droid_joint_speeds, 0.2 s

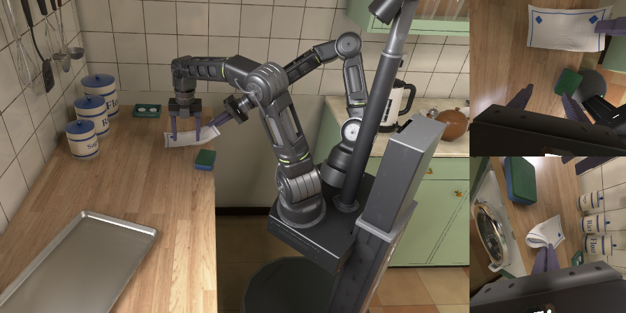R joints 3 23 23 120 -33 0 -94, 570 45 71, 55 56 -62, 43 45 79, 3. L joints -30 19 -31 90 -11 74 -42, 514 236 124, 0 0 -100, -71 -70 1, 70. Torso joints 526. Camera -315 967 824, 52 -63 -58, -75 -66 5

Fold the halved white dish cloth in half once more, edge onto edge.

[-0.10, 0.26, 0.37, -0.91, 0.04, 1.24, 0.03, 1.00, 0.00, 0.00, 0.00, 0.00, 0.00, 0.00, 0.00, 0.37, 0.000]
